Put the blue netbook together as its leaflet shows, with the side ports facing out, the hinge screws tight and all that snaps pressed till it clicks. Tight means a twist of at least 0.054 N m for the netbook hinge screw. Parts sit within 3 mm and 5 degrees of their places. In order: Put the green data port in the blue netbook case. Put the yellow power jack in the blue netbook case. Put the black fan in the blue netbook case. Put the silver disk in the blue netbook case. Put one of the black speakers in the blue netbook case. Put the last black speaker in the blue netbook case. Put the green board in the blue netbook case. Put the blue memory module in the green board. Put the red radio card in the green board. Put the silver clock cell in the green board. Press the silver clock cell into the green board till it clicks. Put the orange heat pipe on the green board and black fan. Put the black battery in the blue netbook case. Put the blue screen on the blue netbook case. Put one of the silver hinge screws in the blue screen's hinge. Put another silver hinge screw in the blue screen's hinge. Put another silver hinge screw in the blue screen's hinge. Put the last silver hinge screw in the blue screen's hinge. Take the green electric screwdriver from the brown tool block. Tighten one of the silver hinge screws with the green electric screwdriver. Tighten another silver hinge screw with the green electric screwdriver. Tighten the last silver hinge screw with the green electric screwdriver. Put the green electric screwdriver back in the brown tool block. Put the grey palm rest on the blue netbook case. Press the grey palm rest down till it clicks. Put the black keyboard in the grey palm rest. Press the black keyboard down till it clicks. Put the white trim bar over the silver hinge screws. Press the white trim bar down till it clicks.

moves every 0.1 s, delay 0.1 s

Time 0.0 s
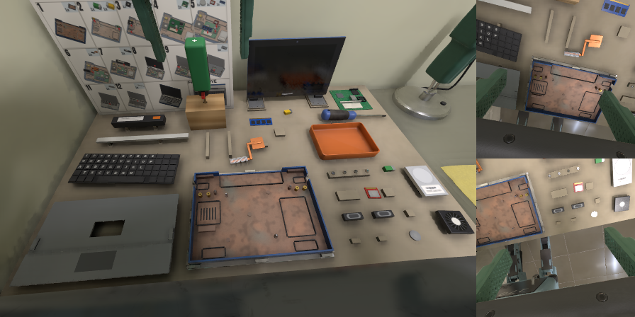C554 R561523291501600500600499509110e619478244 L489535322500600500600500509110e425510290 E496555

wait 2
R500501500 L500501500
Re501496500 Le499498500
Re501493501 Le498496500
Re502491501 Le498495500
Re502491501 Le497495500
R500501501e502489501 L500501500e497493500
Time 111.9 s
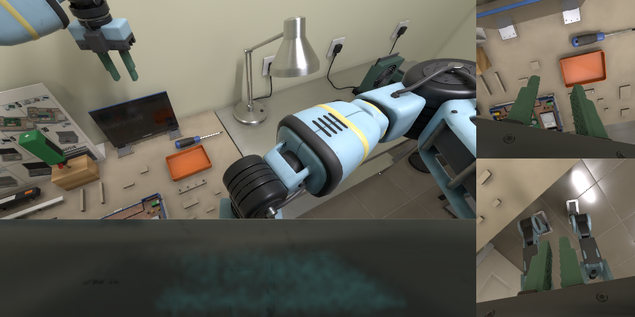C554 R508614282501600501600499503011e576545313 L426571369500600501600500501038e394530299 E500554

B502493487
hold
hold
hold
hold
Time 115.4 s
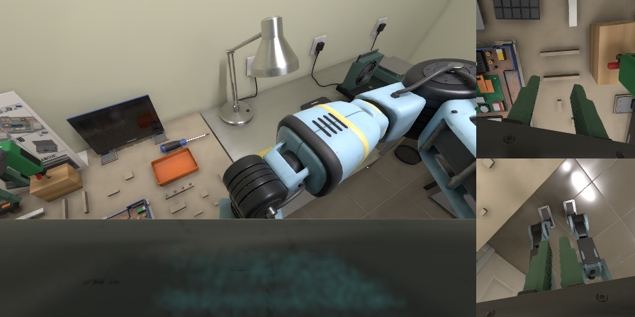C554 R508614282501600501600499503011e576545313 L362610302501600500474500597038e355543225 E500554

L476514479500481500500e502500481
L475515481499482500500e501500487
Re500495497 L474511486500481500500e501500489
L473513489500481501500
L472517491499481501500
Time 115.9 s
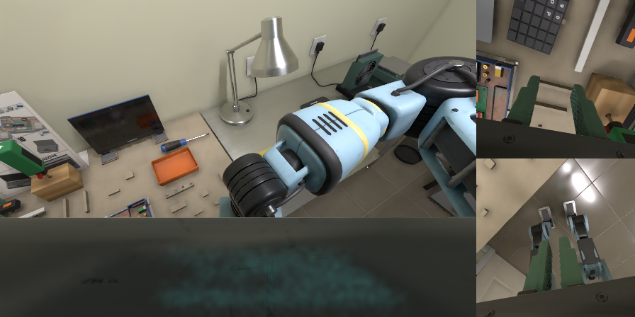C554 R508614283501600502600499503011e576545313 L349617293501600501442500581038e356544217 E500554

L472510500501481500500
L474510503500481500500
L478509505500481500500
L484507505500481500500
L488505504500481501500
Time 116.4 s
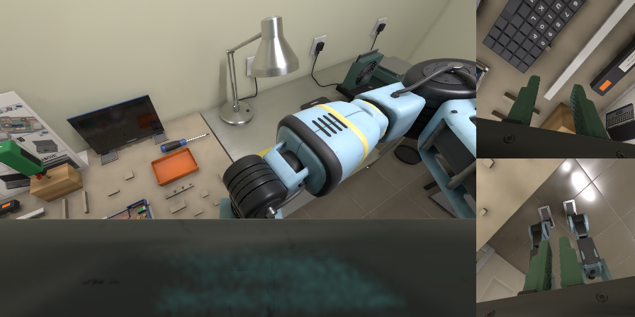C554 R508614282501600501600499503011e576545313 L335624291501600500417501556038e356543221 E500554

L490504503500481501500
L490503503500481500500
L491503502500481500500
L492504502500481500500
L492504503500481501500
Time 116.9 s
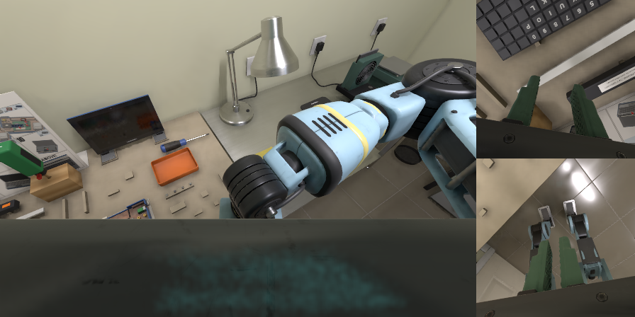C554 R508614282501600501600499503011e576545313 L329626292501600500403501523038e355544225 E500554

L492503503500481501500
L493502502500481500500
L493503502500481500500
L493503502500481500500
L493503502500481500500
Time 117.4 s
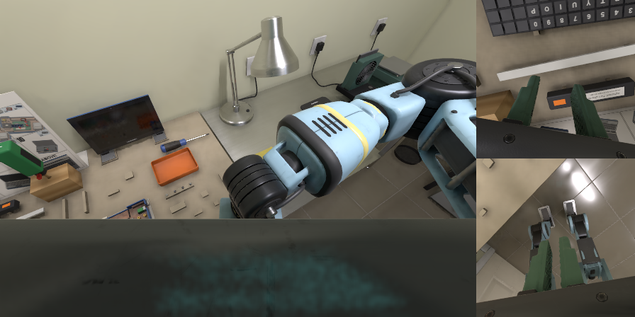C554 R508614282501600501600499503011e576545313 L325628294501600500401501488038e355544228 E500554

L494503502500481500500
L494503502499481500500
L494502502499481501500
L494502502500481501500
L494503501500481500500
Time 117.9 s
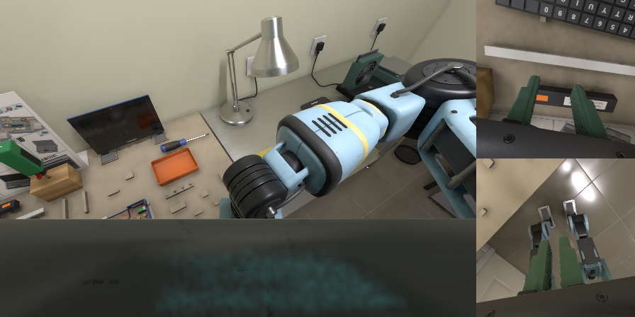C554 R508614282501600501600499503011e576545313 L322629295501600499412500453038e355545232 E500554

L494503501500481500500
L494503502500481500500
L494502502500481500500
L495502502500481500500
L495502502500481501500
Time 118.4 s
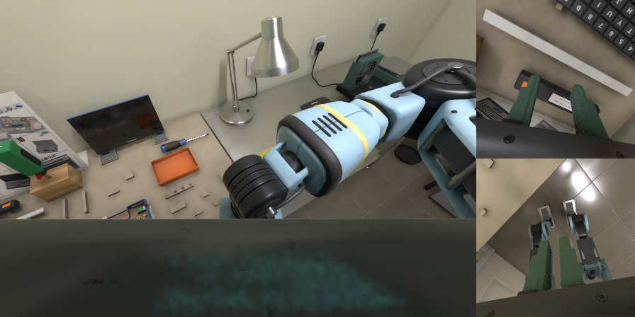C554 R508614282501600501600499503011e576545313 L318631295501600500433501425038e356546235 E500554

L495502501500483501500
L497501500500489500500
hold
L500500500
hold
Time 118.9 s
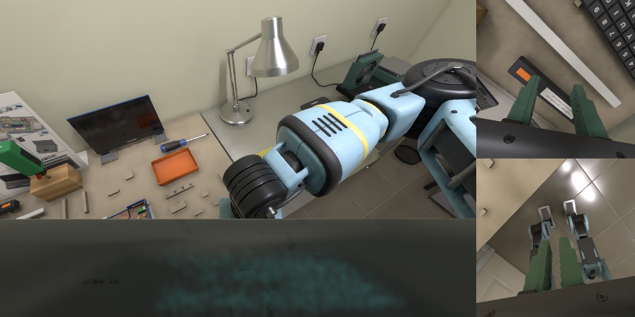C554 R508614282501600501600499503011e576545313 L317631296501600500453500412038e356546236 E500554

L499501501500499500500
L498501501500492500500
L496502501500485500500
L495502502500482500500
L495502502500481500500
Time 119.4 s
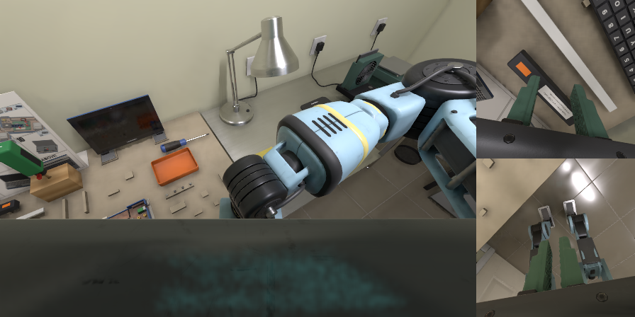C554 R508614282501600501600499503011e576545313 L315632296501600500467501406038e356547237 E500554

L495502501499480500500
L495502501499481500500
L495502502500481501500
L495502502500481501500
L494502501500481500500
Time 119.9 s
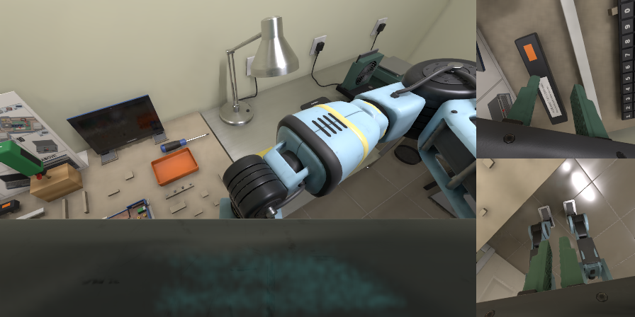C554 R508614282501600501600499503011e576545313 L313633297501600500502500400038e356548241 E500554

L495503501500481500500
L495503501500481500500
L495502502500481500500
L496502502500482500500
L496502501500484500500
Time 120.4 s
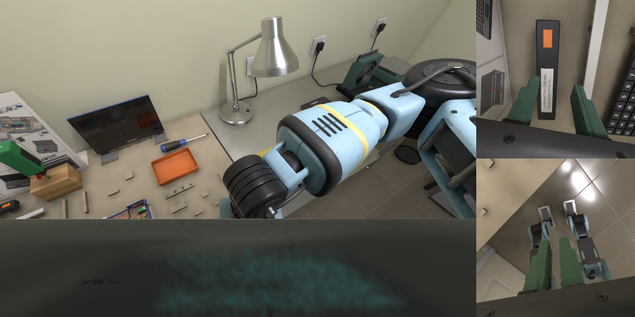C554 R508614282501600501600499503011e576545313 L310634298501600500537500407038e357550244 E500554

L497501501500488501500
L498501500499492500500
hold
L499500500500499500500
hold
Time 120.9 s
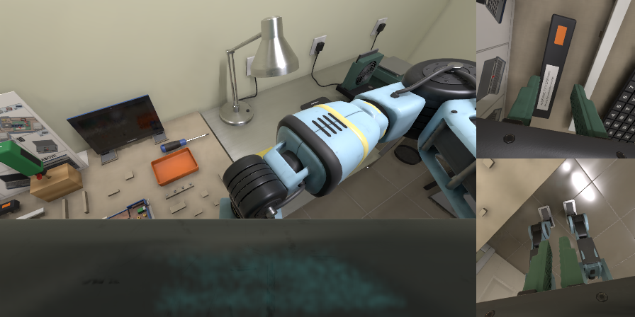C554 R508614282501600501600499503011e576545313 L309635298501600500552499414038e358551246 E500554

hold
L500510504500501501500
L499519507
L500521506501501501500
L499516502
L499509500
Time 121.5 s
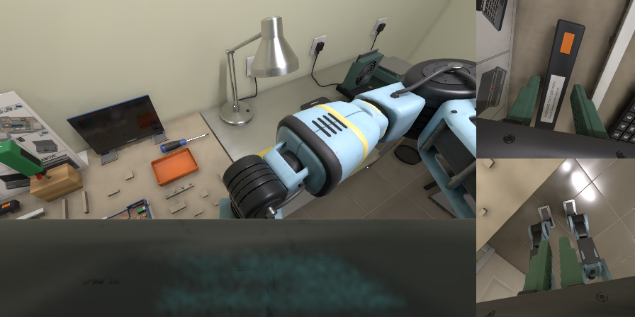C554 R508614282501600501600499503011e576545313 L309641300500600500551500414038e359554250 E500554

hold
L500500500
hold
L500500500500500500462
hold
hold
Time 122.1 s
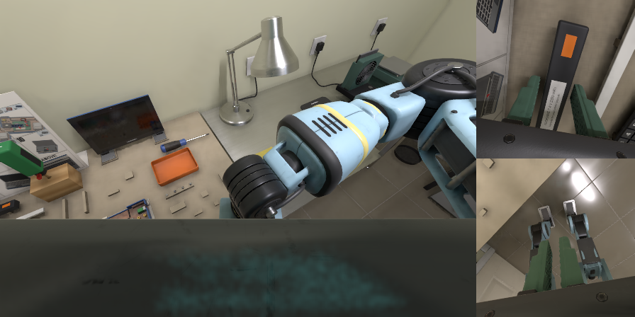C554 R508614282501600501600499503011e576545313 L309643300499600501551501414034e359555251 E500554

hold
L500499500
L500492500
L501483500
L511476499
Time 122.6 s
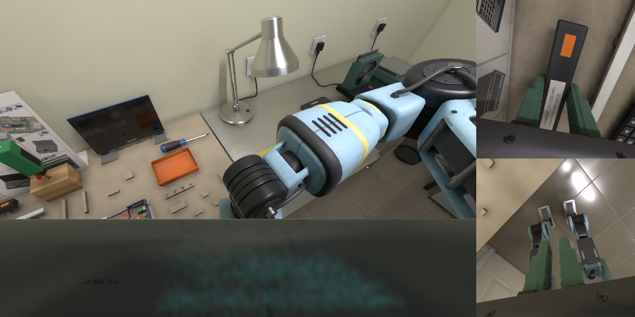C554 R508614282501600501600499503011e576545313 L309641300499600501551501414027e359555251 E500554

L524475498
L538483497
L549492496
L554498496
L556500496
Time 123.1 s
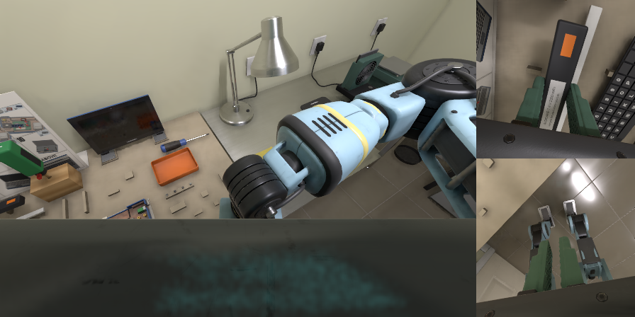C554 R508614282501600501600499503011e576545313 L326633299499600501551502414027e356546235 E500554

L557500496
L557500496
Re500500500 L557500496e500501492
L557500496
L557500496
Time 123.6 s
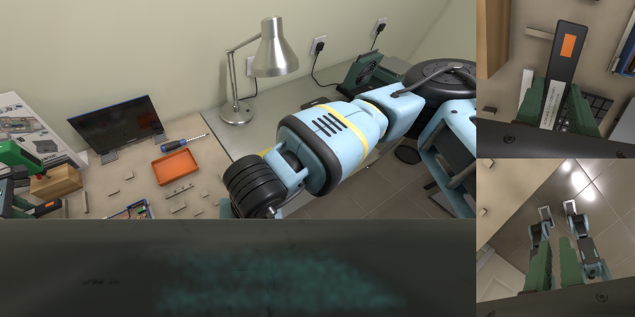C554 R508614282501600501600499503011e576545313 L357632297499600501551501414027e355543227 E500554

L556501495
L557500496
L556501497
L553504496
L549507496
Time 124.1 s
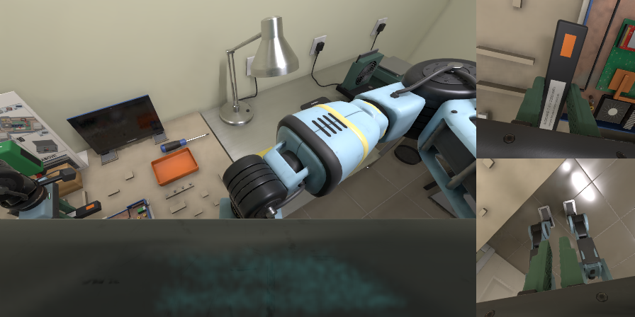C554 R508614282501600501600499503011e576545313 L387633295500600501551501414027e355545230 E500554

L533511498
L518513499
L507509499
hold
hold
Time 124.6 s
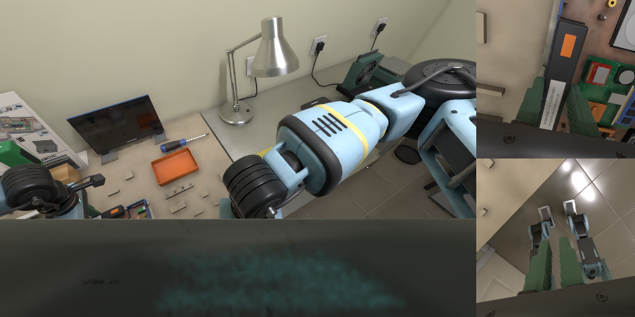C554 R508614282501600501600499503011e576545313 L400638294500600501551500414027e356548239 E500554

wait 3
L499500501
hold
hold
L500499500
hold
L500500500
L501506499
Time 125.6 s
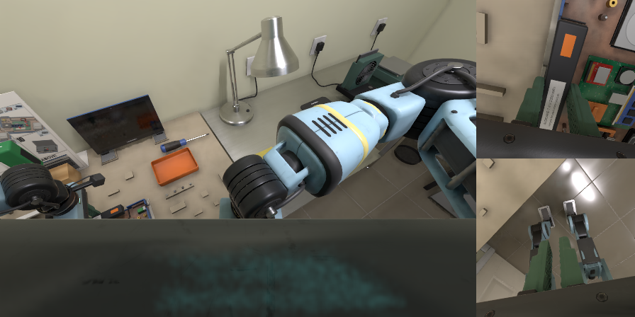C554 R508614282501600501600499503011e576545313 L399638294500600501551500414027e356548239 E500554

L501512498
L501515498
L500514498
L500510499
L500507500
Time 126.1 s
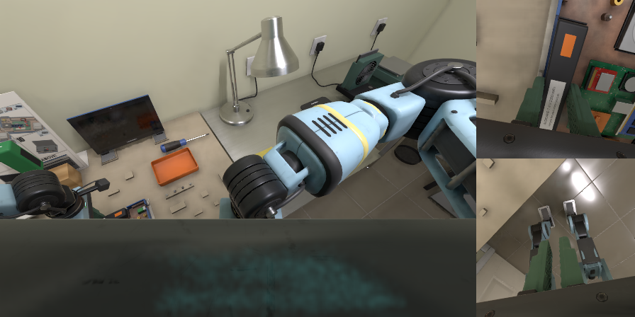C554 R508614282501600501600499503011e576545313 L400644293501600500551500414027e357550241 E500554

L500506500
hold
L500503500
L500501500
hold
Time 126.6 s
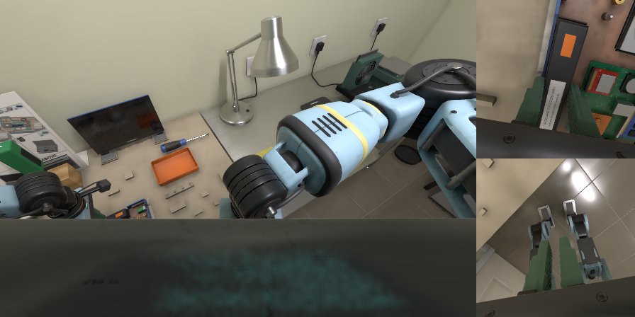C554 R508614282501600501600499503011e576546313 L400644293500600501551500414027e357550242 E500554

hold
hold
L500501500500500500514
L500501500500500500505
hold
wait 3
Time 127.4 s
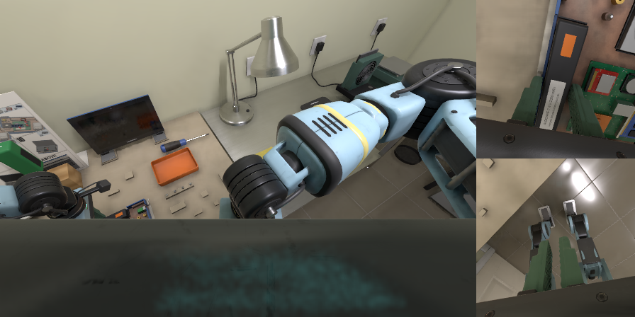C554 R508614282501600501600499503011e576545313 L400644293500600501551500414032e357550241 E500554

L500499500
L500491500
L500481501
L499472511501500500500
L497467524
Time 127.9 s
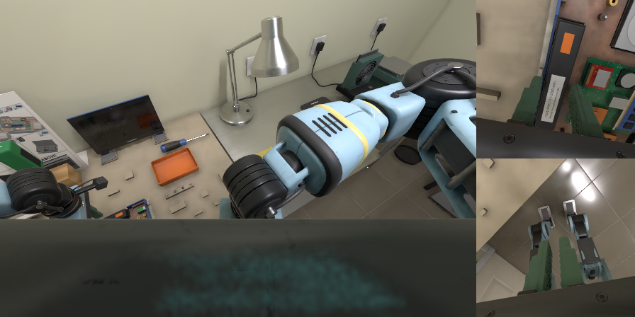C554 R508614282501600501600499503011e576545313 L400639294500600501551501414032e356549240 E500554

L497469537501500501500
L496474547501500501500e505498528
L496477552502500501500e507497533
L495478553
L496478552501500501500
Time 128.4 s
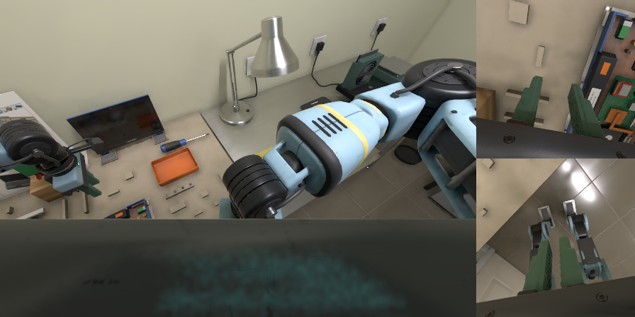C554 R508614282501600501600499503011e576545313 L398624316499600504551504414032e358547249 E500554

L496478552502500501500
L496478552502500501500
L496479552502500502500
L496478552e520493536
L496478551502500501500
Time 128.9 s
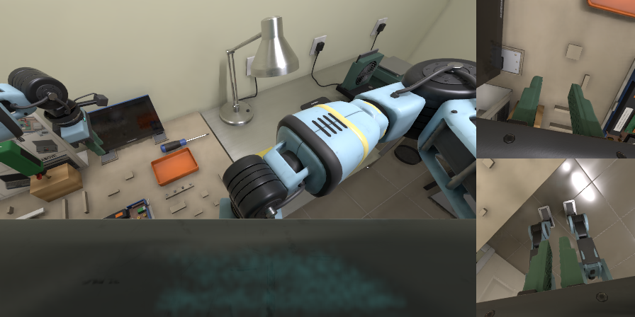C554 R508614282501600501600499503011e576545313 L395612344497600506550507414032e365547268 E500554

L496478552502500501500
L495479551502500501500
L496480550502500501500
L496481546502500502500
L497486535
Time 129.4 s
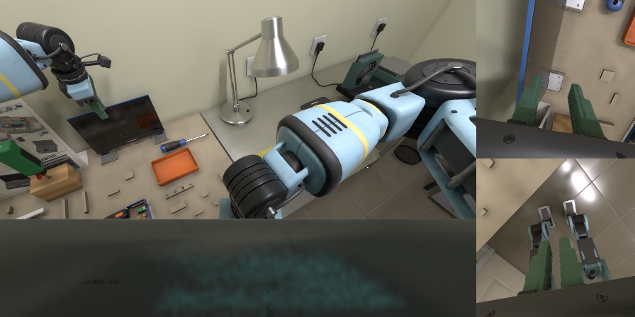C554 R508614282501600501600499503011e576545313 L393601372496600509550509414032e380543288 E500554

L498491522
L498496511
hold
hold
hold
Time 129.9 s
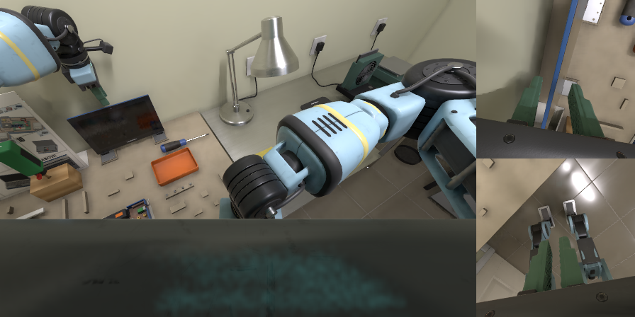C554 R508614282501600501600499503011e576545313 L392597380495599510550511414032e391542298 E500554

hold
hold
L500508501500500500503
L500516501
L500520501500499500495
L500519502
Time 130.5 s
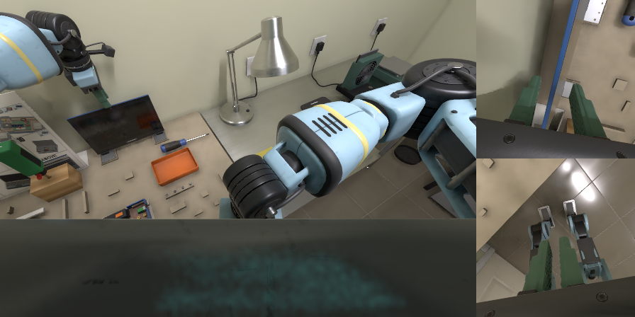C554 R508614282501600501600499503011e576545313 L392600380495599510550511414035e391543298 E500554

L500516502
L499512501
L500506501
hold
hold
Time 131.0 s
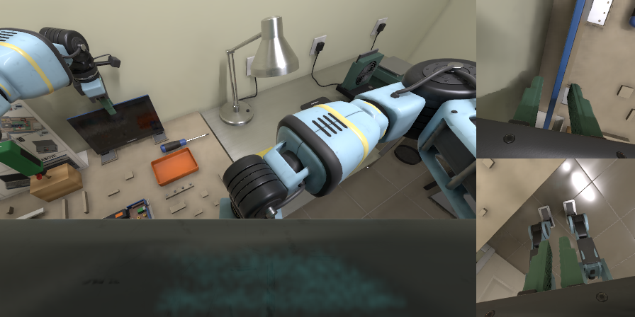C554 R508614282501600501600499503011e576545313 L392608381494599510551511415030e393547299 E500554

hold
L499500500500500499470
hold
hold
hold
L500500501501500501500
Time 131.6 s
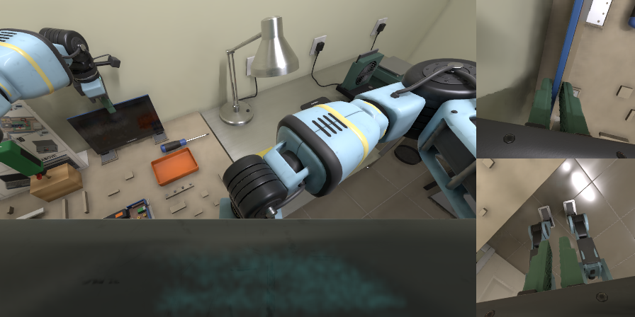C554 R508614282501600501600499503011e576545313 L392608381496599509551510415011e393547299 E500554

hold
hold
hold
L500500500500500500500
L503499496498500499500
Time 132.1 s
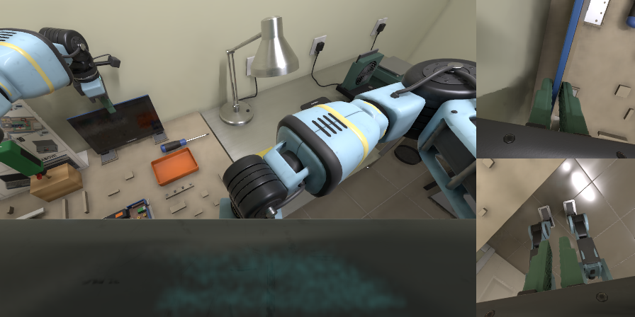C554 R508614282501600501600499503011e576545313 L392607381496600509551509414010e393547299 E500554

L505498493497500498500
L506498491496500497500
L505494492496500498500
L504487494498500499500
L504477490
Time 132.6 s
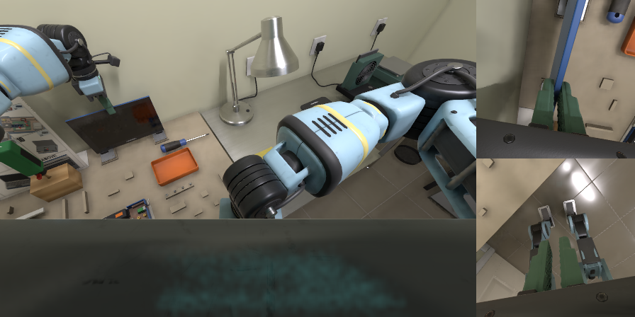C554 R508614282501600501600499503011e576545313 L395605376501600500551500414007e394546299 E500554

L506466482500500499500
L506469470499500499500
L504482457498500499500e463490468
L500495447497500499500e460495460
L499499442497500498500
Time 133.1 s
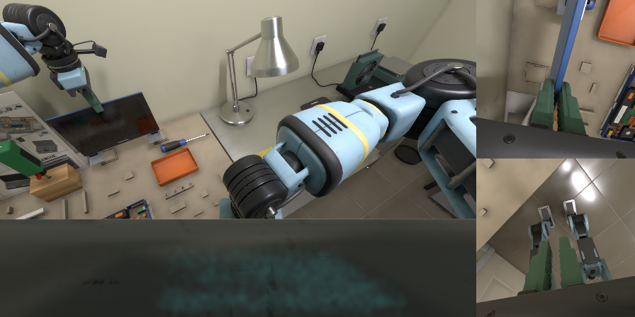C554 R508614281501600501600499503011e576545313 L397593361501600499551498414006e380540288 E500554

L499498442497500498500
L500500442
L500500443497500499500
L500499442497500498500
L500499442497500498500
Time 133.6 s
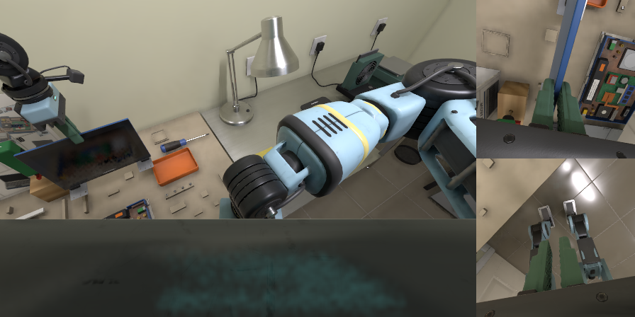C554 R508614282501600501600499503011e576545313 L397593330504600495551494414006e364541265 E500554

L500500442497500498500
L500503444497500499500
L500509448497500499500
L500513458497500499500
L499515475497500498500
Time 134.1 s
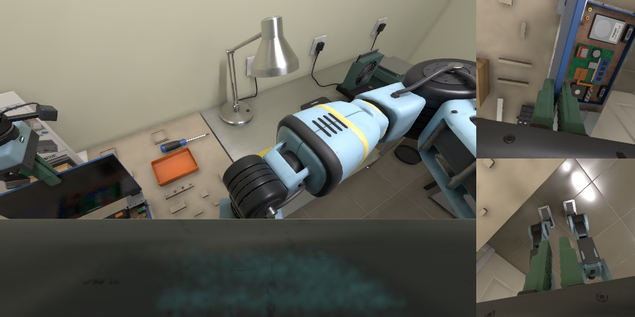C554 R508614282501600501600499503011e576545313 L397596301506599491551489414006e356542241 E500554

L499513490
L500507498
hold
hold
hold
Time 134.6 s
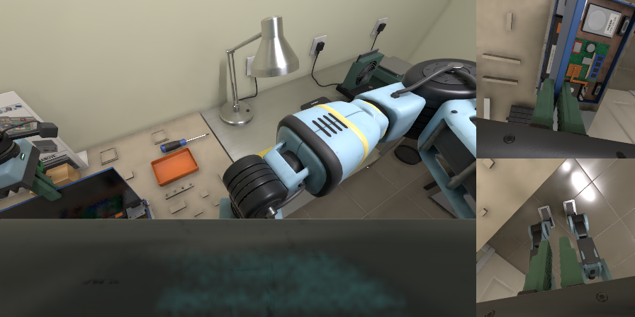C554 R508614282501600501600499503011e576545313 L397600297508599489550487415006e356543235 E500554

hold
L501501500500501500500
L501503500
L501503500
hold
hold
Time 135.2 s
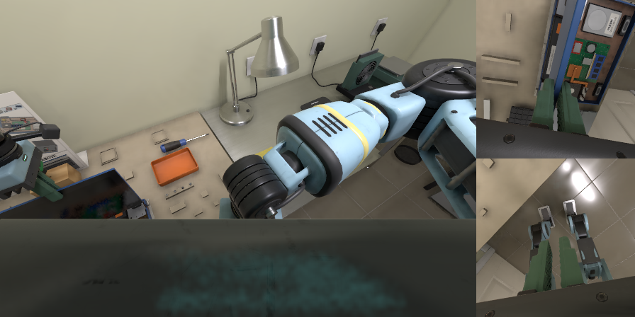C554 R508614282501600501600499503011e576545313 L397601297507599489550487414006e356543235 E500554

L500499500
hold
L500502500
L500505500
L500507500
L500507500
hold
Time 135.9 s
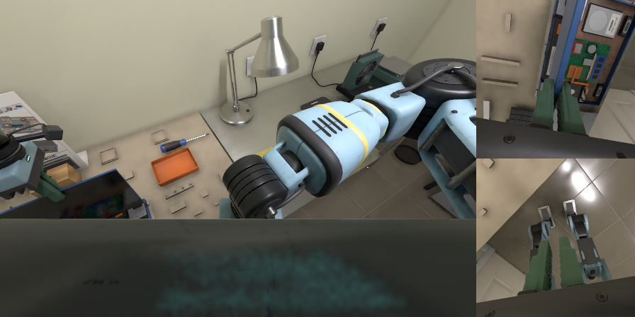C554 R508614282501600501600499503011e576545313 L397602297507599489550487414006e355543236 E500554

L499507499
hold
hold
L498500498
L498496498
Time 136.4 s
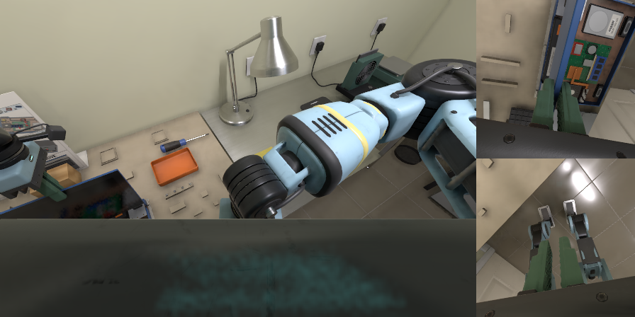C554 R508614282501600501600499503011e576546313 L398603298506599488550487414007e355543237 E500554

L498495499
hold
hold
hold
L501499500
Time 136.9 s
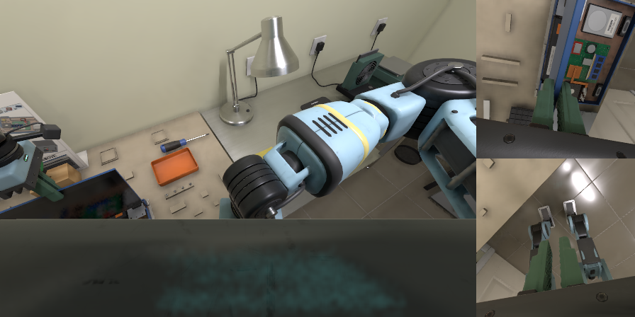C554 R508614282501600501600499503011e576545313 L397601297507599489550487414006e356543235 E500554

L501498501
L501498501500501499500
hold
L500500500500500500500
hold
hold
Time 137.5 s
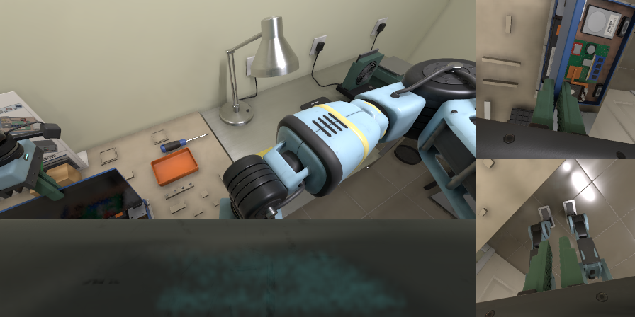C554 R508614282501600501600499503011e576545313 L398601297508599489549487414006e356543236 E500554

L500502499
L500504499
L500506499500499500500
L500506500
L499506499
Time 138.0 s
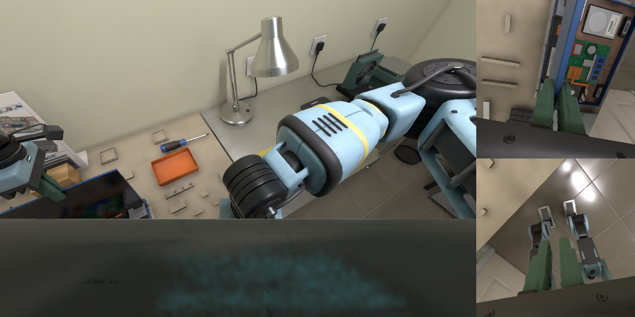C554 R508614282501600501600499503011e576545313 L398602297507599489550487414006e355543236 E500554

hold
hold
hold
L498500499
L498495499
L499494499
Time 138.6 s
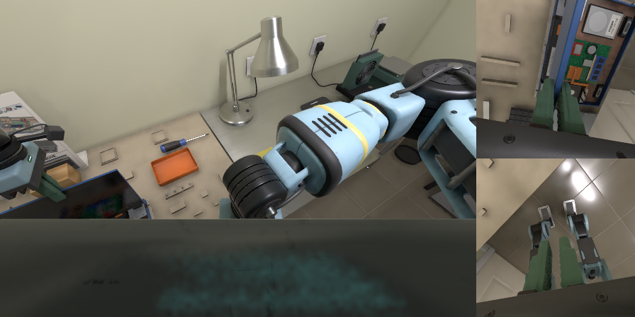C554 R508614281501600501600499503011e576546313 L398602297507599489550487414006e355543236 E500554

hold
hold
hold
L501499501
L501499502499501500500
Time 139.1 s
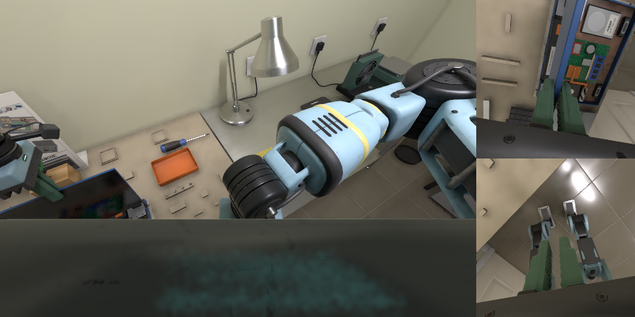C554 R508614282501600501600499503011e576545313 L398601297508599489550487414006e356543235 E500554

hold
hold
hold
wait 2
L501500499
hold
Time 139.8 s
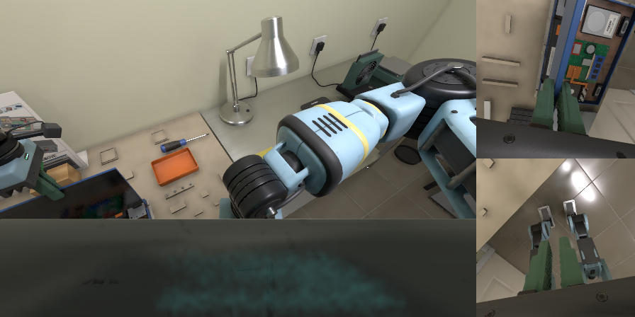C554 R508614282501600501600499503011e576545313 L398601298508599489549486414006e356543236 E500554

hold
hold
L500502499
L500504499501499500500
L500504500
L500505500500500500500
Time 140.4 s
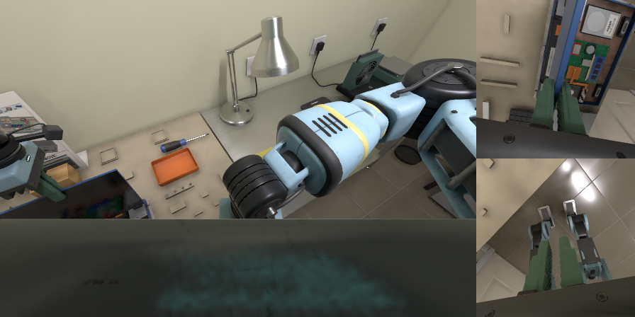C554 R508614282501600501600499503011e576545313 L398602297508599489549486414006e356543236 E500554

L500506501
L501507500
hold
L501507499
hold
hold
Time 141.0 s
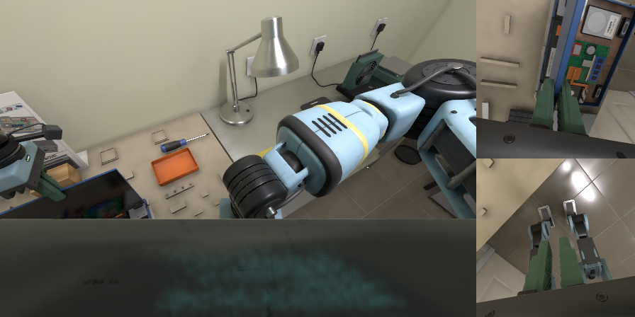C554 R508614282501600501600499503011e576546313 L398602298509599489550486414007e356543236 E500554

L501502499
L501497499
L501496499
hold
hold
hold
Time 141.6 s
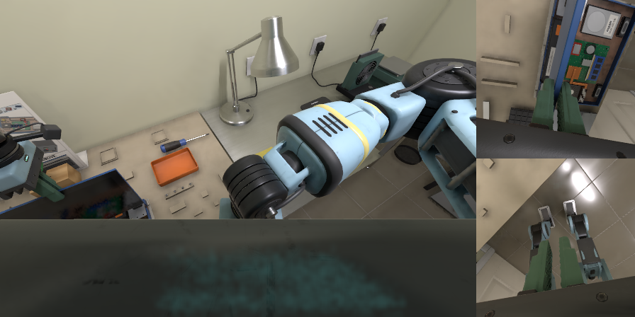C554 R508614282501600501600499503011e576545313 L398601297508599489549487414006e356543235 E500554

L499499500
L499498500
L499498500
hold
hold
L500503500
